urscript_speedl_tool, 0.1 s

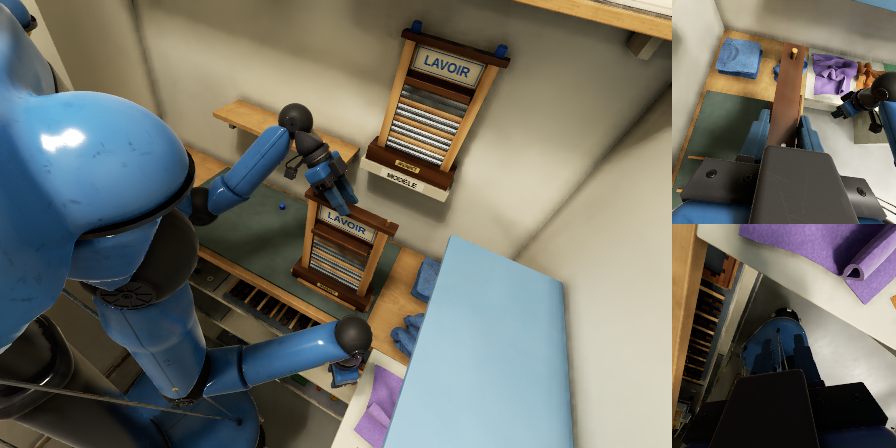R 121 795 272, 0 100 0, 21 0 -98, 26. L 102 487 558, 63 71 -32, -45 -1 -89, 37. Base. Camera 1696, 11 70 70, 99 -15 0

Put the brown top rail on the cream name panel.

speedl(in_tool([0.000, 0.000, 0.000, 0.00, 0.00, 0.00]), a=5) # right
rq_move(184) # right
speedl(in_tool([0.000, 0.000, 0.000, 0.00, 0.00, 0.00]), a=5) # left
rq_move(131) # left
set_base([0.000, 0.000, 0.00])
